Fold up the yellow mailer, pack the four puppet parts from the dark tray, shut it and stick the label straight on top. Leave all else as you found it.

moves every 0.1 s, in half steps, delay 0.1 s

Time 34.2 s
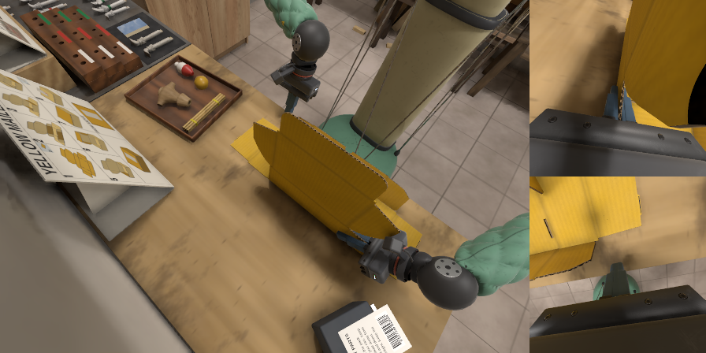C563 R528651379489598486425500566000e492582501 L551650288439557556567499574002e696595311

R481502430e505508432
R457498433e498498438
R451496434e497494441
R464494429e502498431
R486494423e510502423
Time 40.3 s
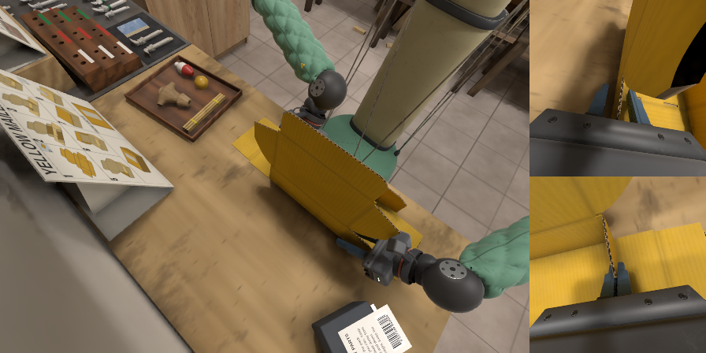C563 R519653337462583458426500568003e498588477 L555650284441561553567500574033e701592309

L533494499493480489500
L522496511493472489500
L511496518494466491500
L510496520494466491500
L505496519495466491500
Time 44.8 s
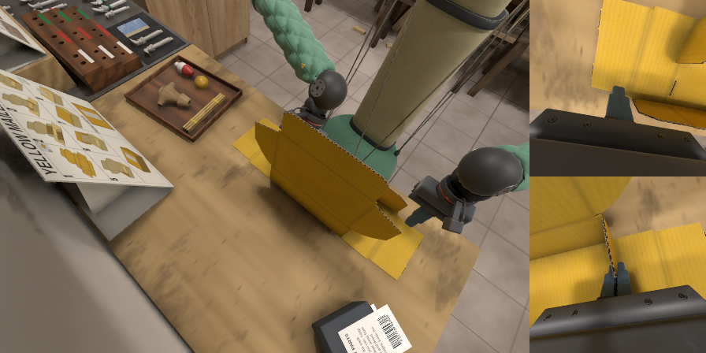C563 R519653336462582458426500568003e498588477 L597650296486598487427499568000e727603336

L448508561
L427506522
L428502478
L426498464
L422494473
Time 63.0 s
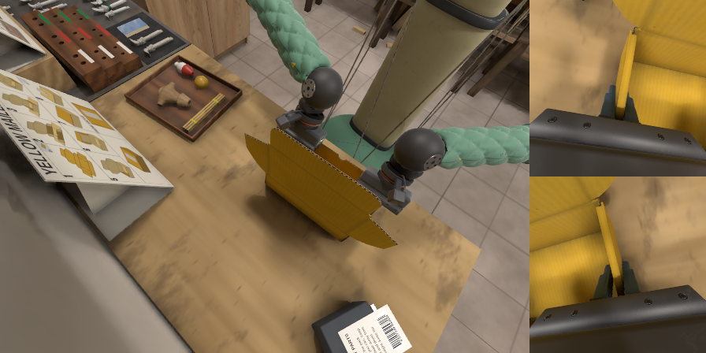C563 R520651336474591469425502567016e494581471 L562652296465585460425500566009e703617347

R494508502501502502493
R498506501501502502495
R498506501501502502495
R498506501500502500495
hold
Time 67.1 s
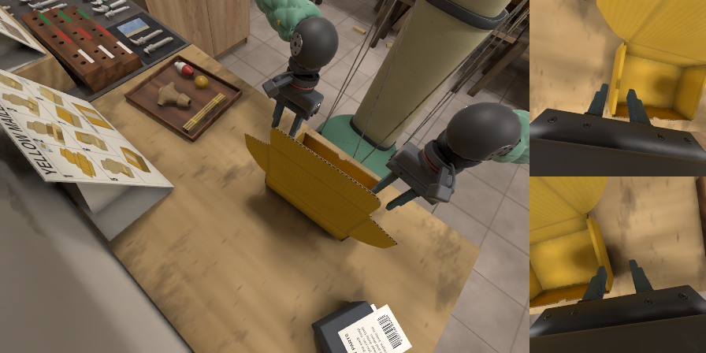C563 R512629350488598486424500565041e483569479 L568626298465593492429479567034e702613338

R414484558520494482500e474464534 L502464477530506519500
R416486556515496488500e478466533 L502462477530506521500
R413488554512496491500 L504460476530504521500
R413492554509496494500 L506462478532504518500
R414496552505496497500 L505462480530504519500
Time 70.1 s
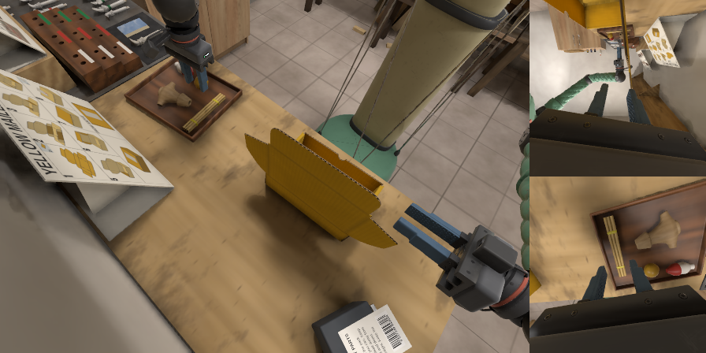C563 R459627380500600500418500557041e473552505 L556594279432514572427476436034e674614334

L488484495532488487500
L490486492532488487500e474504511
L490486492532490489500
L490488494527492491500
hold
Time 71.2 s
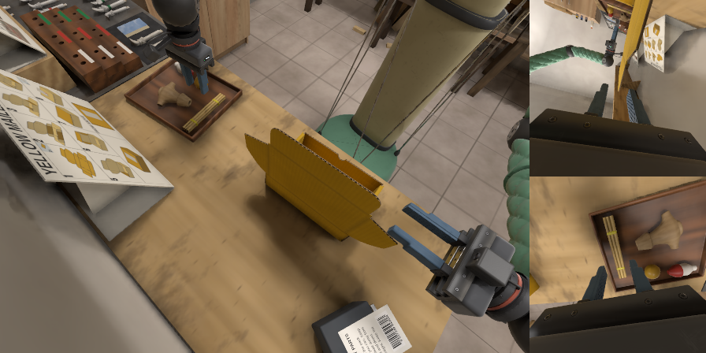C563 R459633380501600500418500557044e475555504 L552590277425501567434508426034e670616338

R502594501
R500576500
R503560503
R503536503e507514481
R502514501
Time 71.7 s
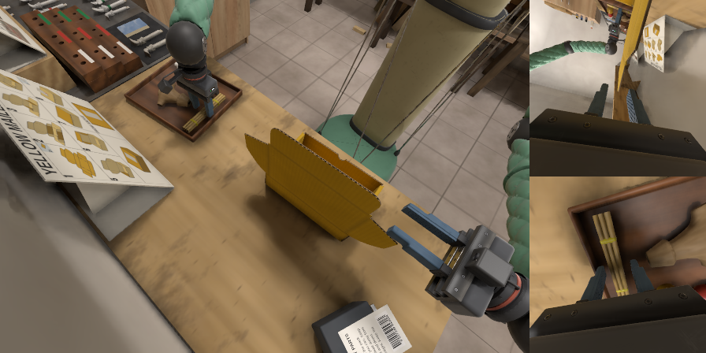C563 R459653381501600501418500557044e479562501 L552590277425501567434508426034e670616338

hold
R502496501
R502496501498500501460
R502498501498500501460
R502498501500500500462
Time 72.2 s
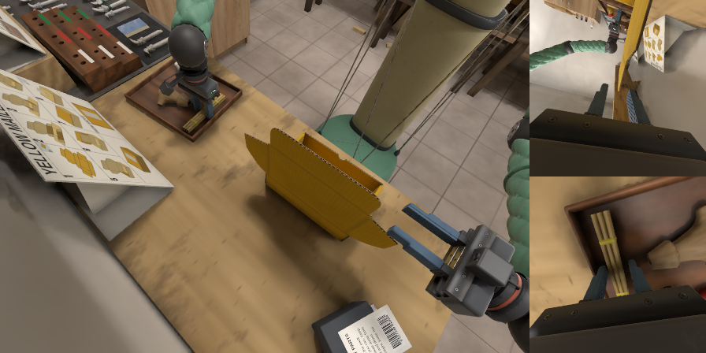C563 R459653381500600500418500557024e479562501 L552590277425501567434508426034e670616338

L502496501
R502492501
R502470501
R502442499
R502422501
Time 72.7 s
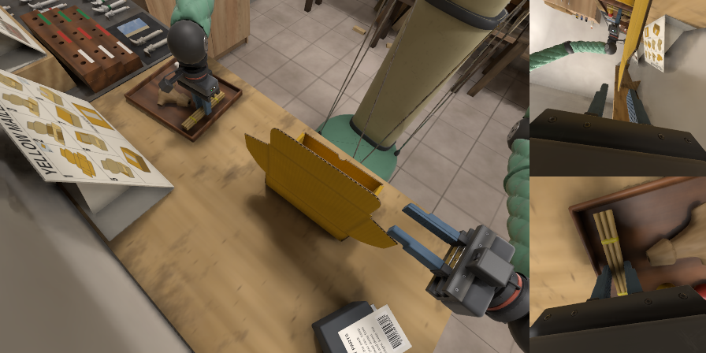C563 R460649381500600500418500557023e478561502 L552590277425501567434508426034e670616338

R502418501
R501444502
hold
hold
hold
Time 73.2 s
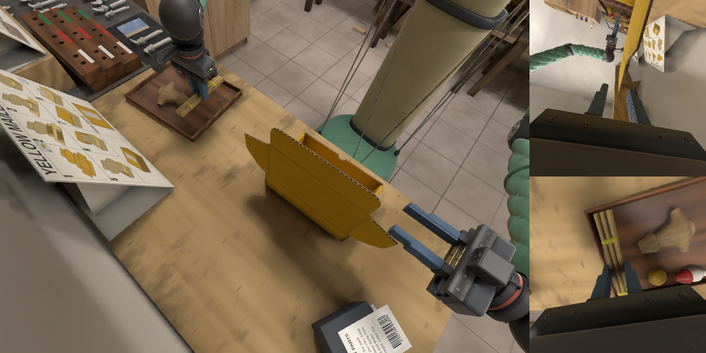C563 R460637381500600500418500557023e476556504 L552590277425501567434508426034e670616338

R512460493500492500500e491486484
R527430485500484500500e486476479
R541444475500474500500e492486469
R556480469500468500500e499502459
R561494463500464500500
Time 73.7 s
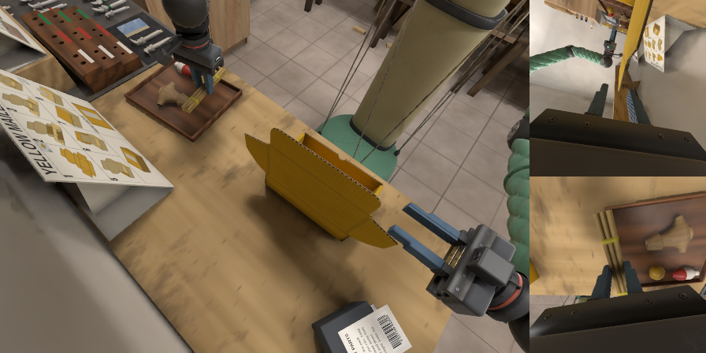C563 R468627376500600500409500542023e474553501 L553590277425501567434508426034e670616338

R562496463500462500500
R561496465500464500500
R562496467500464500500
R560494468500464500500
R559494466500462500500
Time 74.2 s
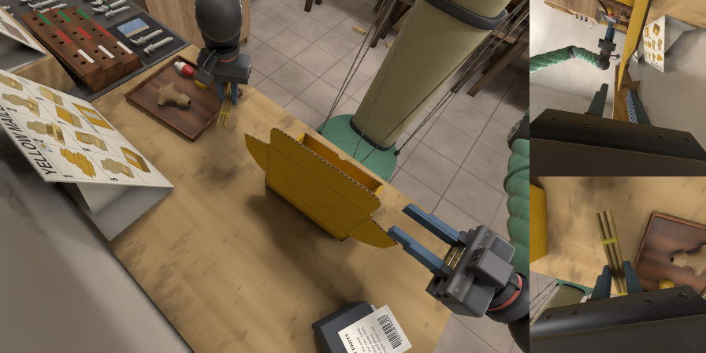C563 R484627365500600500400500508023e474555491 L552590277425501567434508426034e670616338

R563494465500462500500e503502443
R566494462500464500500e505502441
R566496462500464500500e509506440
R570496459500464500500e512508437
R575498457500464500500e515508432
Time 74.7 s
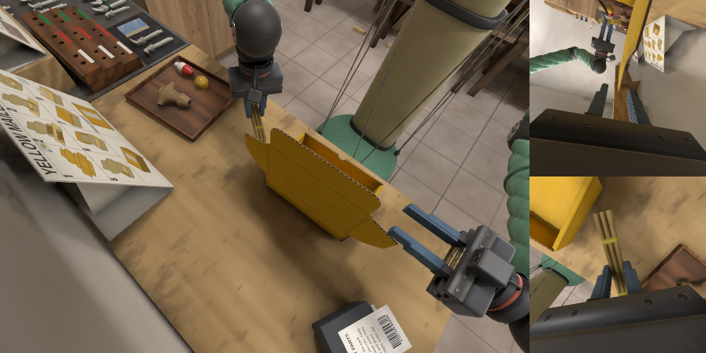C563 R502626354500600501404500473023e476555477 L552590277425501567434508426034e670616338

R581498454499464498500e518510427
R588498450498466499500e523510422
R588498450498468501500
R590498449500468500500
R588500450500470500500
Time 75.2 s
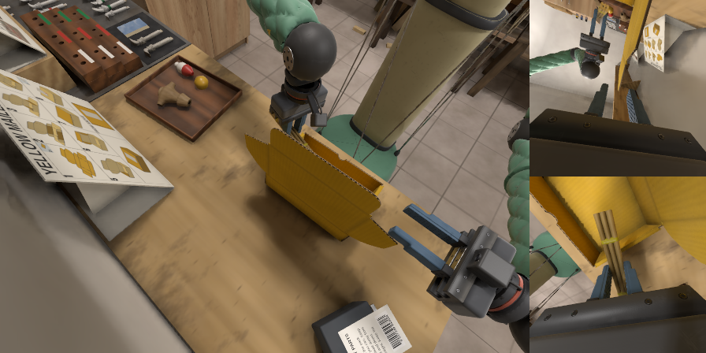C563 R525627340500600501418501443023e481557457 L553590277425501567434508426034e670616338

R589500447498470501500
R586504450498470501500
R577518457500474500500
R565534464500480500500e539514438
R538554480500488500500
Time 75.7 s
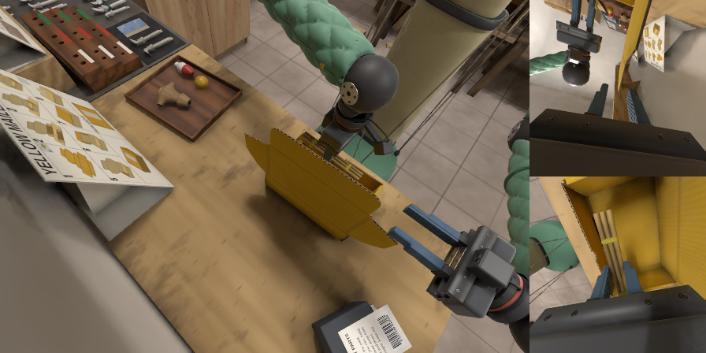C563 R547632326500600501434500425023e491560438 L553590277425501567434508426034e670616338

R514568492
R502578501
R502576506
R499558504
R501540504
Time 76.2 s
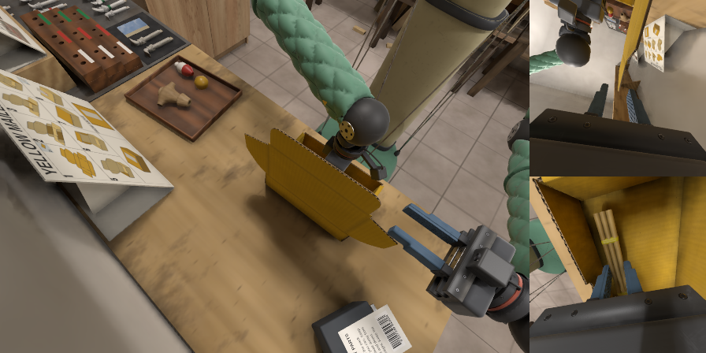C563 R549651325500600501436501423023e497569437 L552590277425501567434508426034e670616338

R501518504
hold
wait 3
R499496502
hold
R499496502
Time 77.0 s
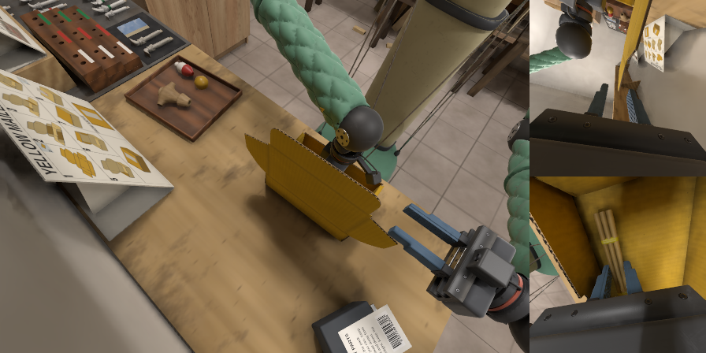C563 R548654325500600501436500423023e498570437 L553590277425501567434508426034e670616338

hold
hold
hold
R501496504500500500514
R501496504500500500510
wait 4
R499476502
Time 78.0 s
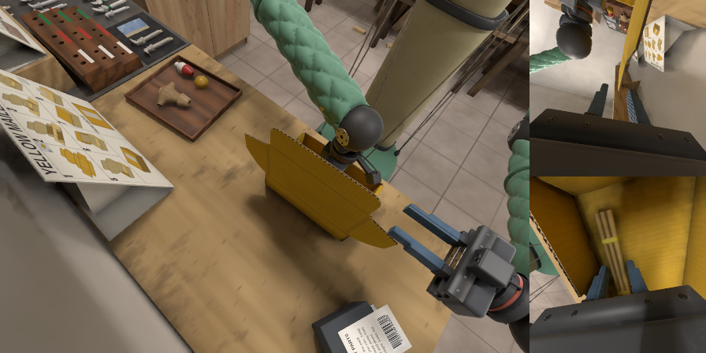C563 R549654325500600501436500423033e498570437 L553590277425501567434508426034e670616338

R499434502e483472492
R499404502e475458492
R499400504e478460494
R486412516500500500534e473464507
R460434536
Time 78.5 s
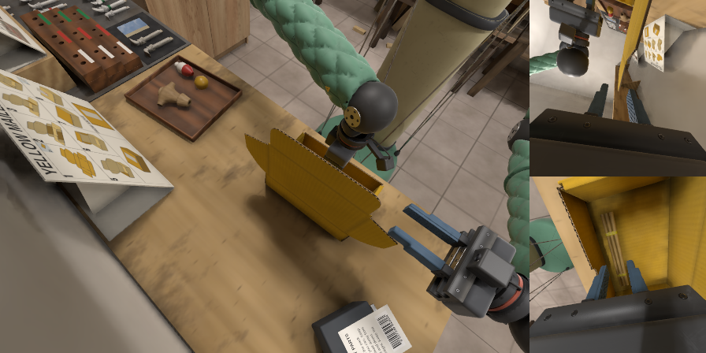C563 R548634325500600500436500423033e491560438 L553590277425501567434508426034e670616338

R434458555
R423478570
R420492573
R414496575
R418496572e467478577
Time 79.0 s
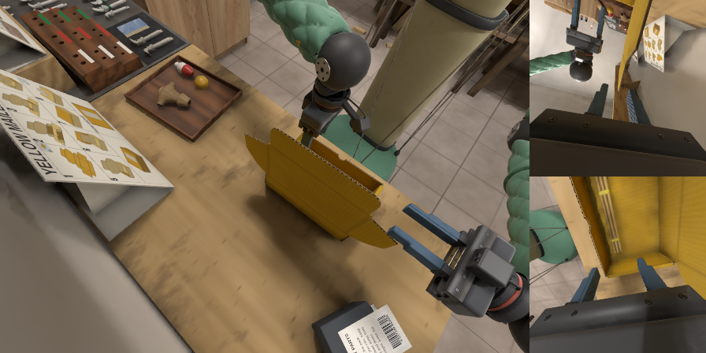C563 R529627342500600500436500423067e479555460 L552590277425501567434508426034e670616338

R418496574
R414496573500498500500
R414498566
R409496562500496500500
R408494558500494500500e482472558
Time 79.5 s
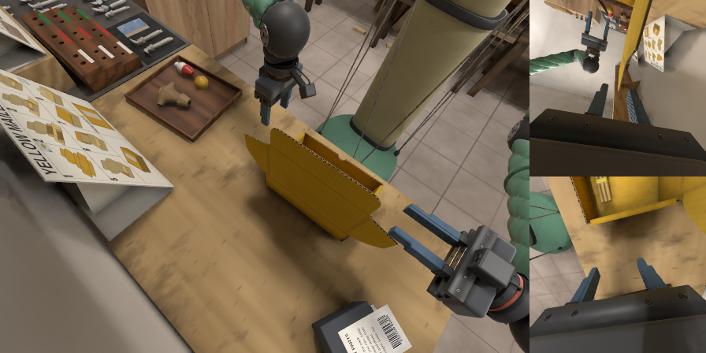C563 R506627360500600500437500423067e472549483 L553590277425501567434508426034e670616338

R406492552500492500500
R407494548500490500500
R405496546500490500500
R403496547500488500500
R403498547501488502500
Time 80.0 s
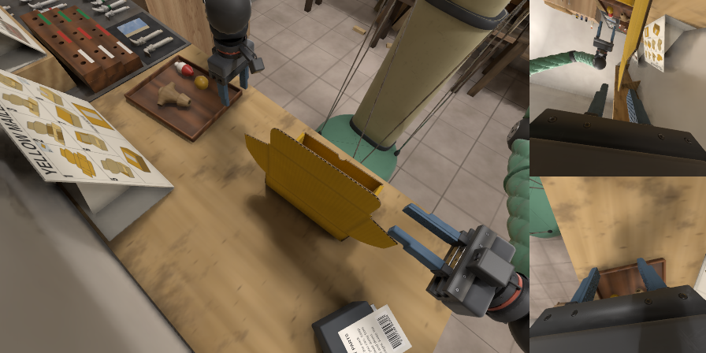C563 R482626372500600500443500418067e469542496 L552590277425501567434508426034e670616338

R400498545501488502500e495480526
R402498543500488500500e495480520
R398496546500488500500e497484519
R405498546500488500500e498490517
R403498547501488502500e499492511
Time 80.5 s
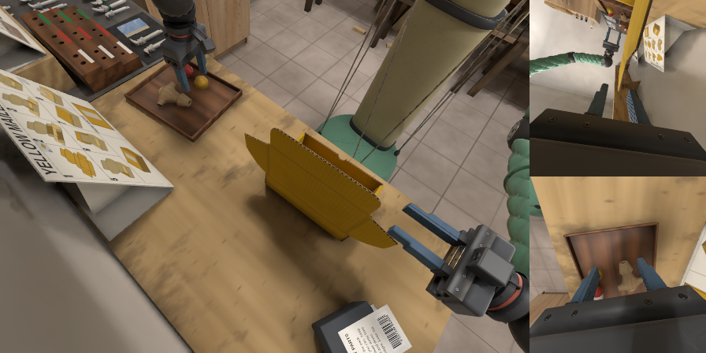C563 R452626386500600500454500411067e468535509 L552590277425501567434508426034e670616338

R428498534501492502500e498494501
R465496516e500500492
hold
R504496499
hold
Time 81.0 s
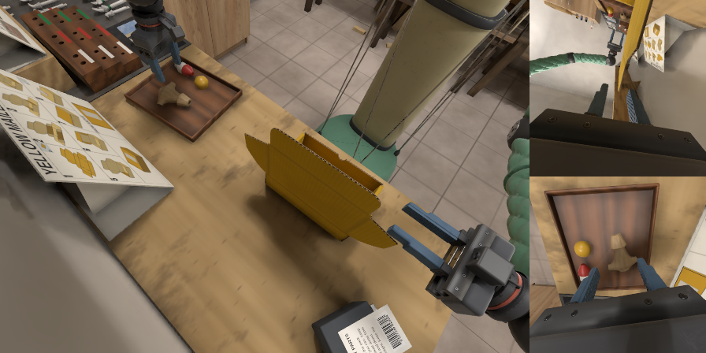C563 R439626392500600500458500409067e468534511 L552590277425501567434508426034e670615338

hold
hold
R504496499
R506496498
hold
hold
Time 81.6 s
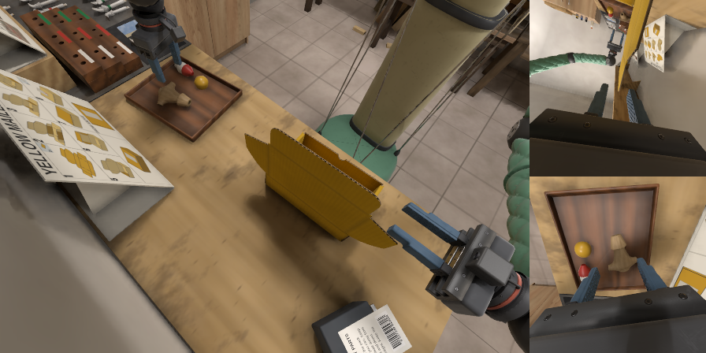C563 R439626391500600500458500409067e468534510 L552590277425501567434508426034e670615338

hold
R499544498500506500500
R497588497500512500500
R499600498500512500500
R499588498498508501500e512544461
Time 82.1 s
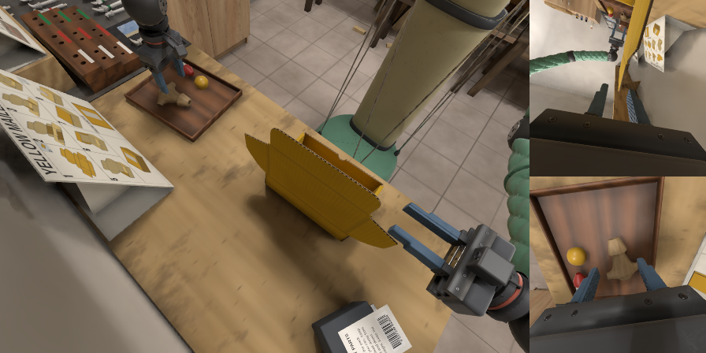C563 R439641391500600501452501412067e470542506 L552590277425501567434508426034e670615338

R502570499
R506552498
R504524501
R502504501501500502500
hold
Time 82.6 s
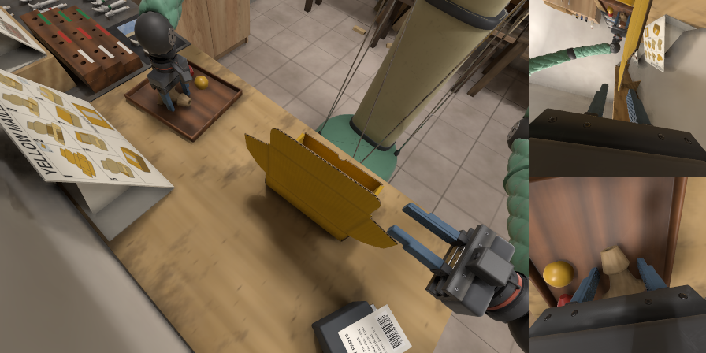C563 R439654391500600500451500413067e471547503 L552590277425501567434508426034e670616338

hold
R502498499500500500460
R502496499500500500460
R502496501500500500460
R502496501500500500460
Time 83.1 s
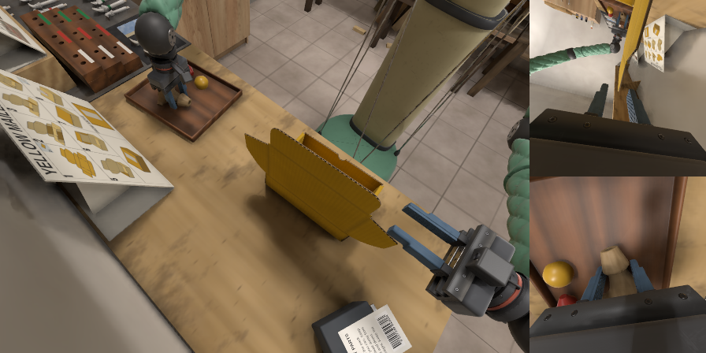C563 R439654391500600500451500413038e471547503 L552590277425501567434508426034e670615338

R502496501500500500490
R502496499500500500490
R502492499500500500490
R502470499
R502442499
R502420499
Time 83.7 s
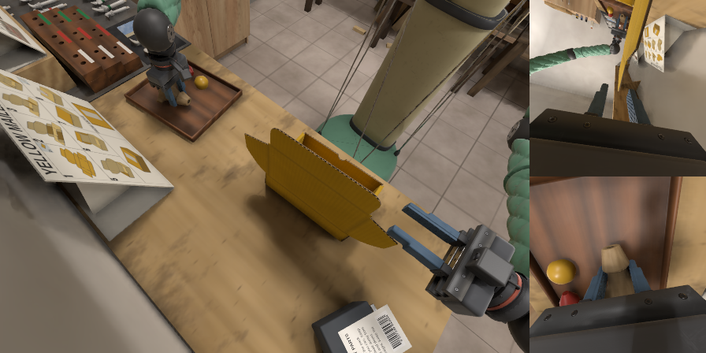C563 R439648390500600500451500413038e470544505 L552590277425501567434508426034e670615338

R502418501
R504446501e492480494
hold
hold
hold
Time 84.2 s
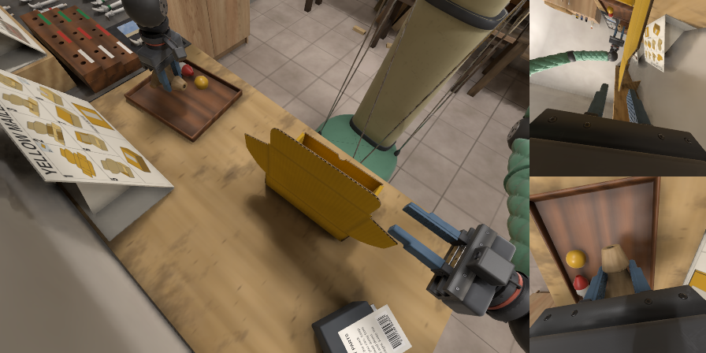C563 R439637390500600500451500413038e469539507 L552590277425501567434508426034e670616338

hold
hold
R516460491
R534430479500502500500
R558444460501506502500
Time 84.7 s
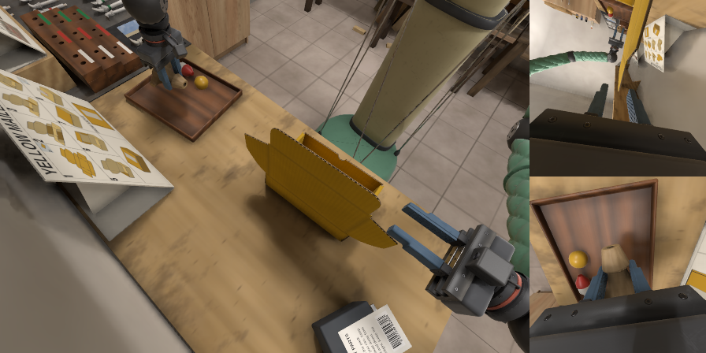C563 R442629388500600500451500413038e468537507 L552590277425501567434508426034e670616338

R577478446500508500500
R585492440500508500500e500516440
R589494437500508500500e503518433
R587494437500508500500e506522430
R591496438500508500500e508522430
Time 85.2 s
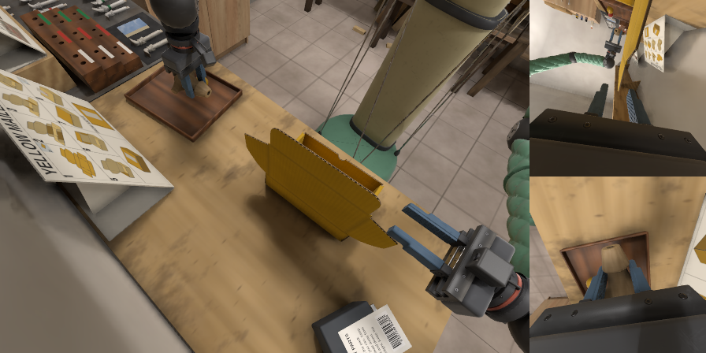C563 R464627371500600500444500417038e468540495 L552590277425501567434508426034e670616338

R590496441500506500500e510522429
R589494439499506498500e513524424
R589494437499508498500e516526421
R587496439500508500500e518524421
R589494437500506500500
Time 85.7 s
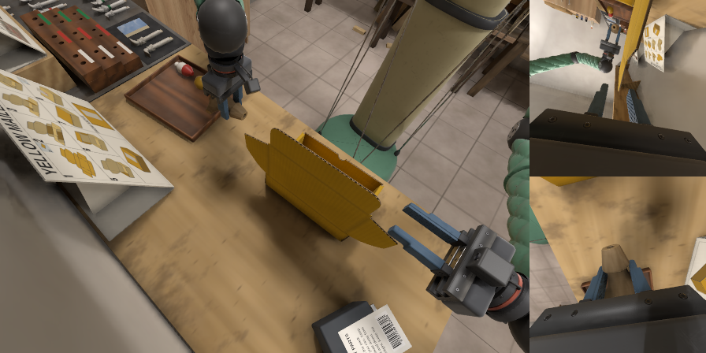C563 R488626354500600500438500421038e471545478 L552590277425501567434508426034e670616338

R588492433500504500500
R586494434
R580496437498502501500
R580498435e533516413
R581500433e535514408
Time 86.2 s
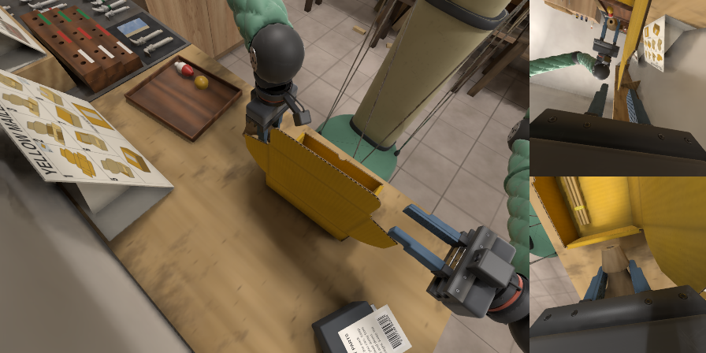C563 R509626338500600500436500423038e476550461 L553590277425501567434508426034e670616338

R581498433e542516408
R580500437e545518413
R583500439e549516412
R587502437
R584500436
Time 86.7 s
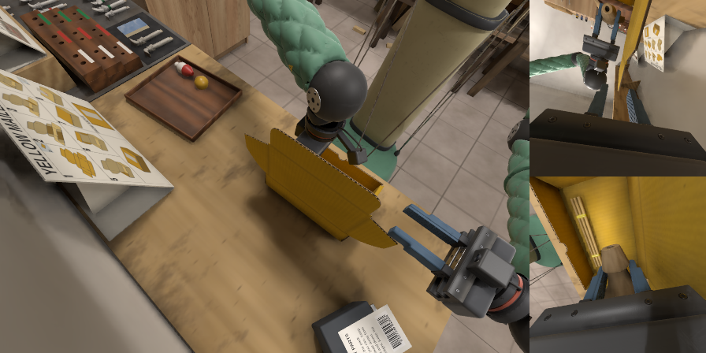C563 R531627319500600500436500423038e486553439 L553590277425501567434508426034e670616338

R580502437
R572516444
R560534455
R535556476e545524461
R511570495
